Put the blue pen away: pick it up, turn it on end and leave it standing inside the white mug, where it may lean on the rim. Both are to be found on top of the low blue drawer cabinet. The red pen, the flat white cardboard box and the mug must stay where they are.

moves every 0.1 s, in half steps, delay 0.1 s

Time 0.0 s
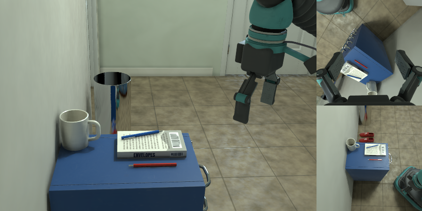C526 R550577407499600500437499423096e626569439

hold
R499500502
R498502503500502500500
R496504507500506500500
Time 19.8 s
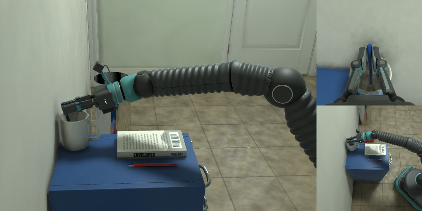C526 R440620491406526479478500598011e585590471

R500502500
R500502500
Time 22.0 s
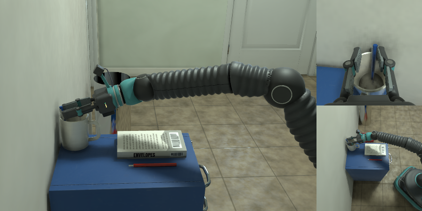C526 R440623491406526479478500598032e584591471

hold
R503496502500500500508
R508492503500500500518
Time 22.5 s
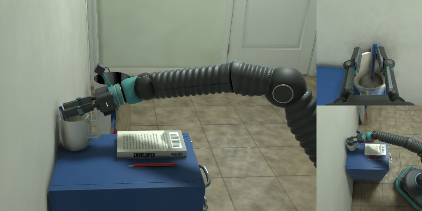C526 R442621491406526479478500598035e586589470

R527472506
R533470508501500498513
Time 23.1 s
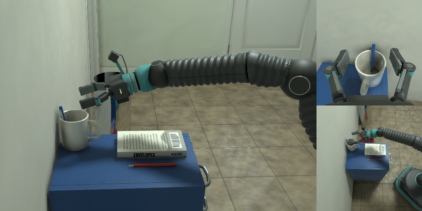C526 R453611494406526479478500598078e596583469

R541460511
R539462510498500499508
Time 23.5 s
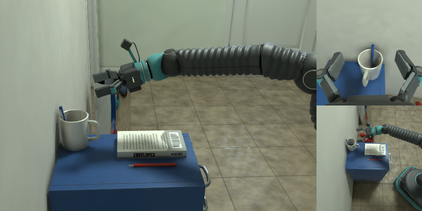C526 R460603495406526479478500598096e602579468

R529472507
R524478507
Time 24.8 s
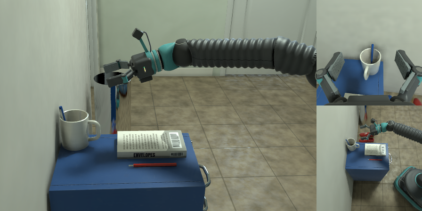C526 R467597497406526479478500598096e608576467

done
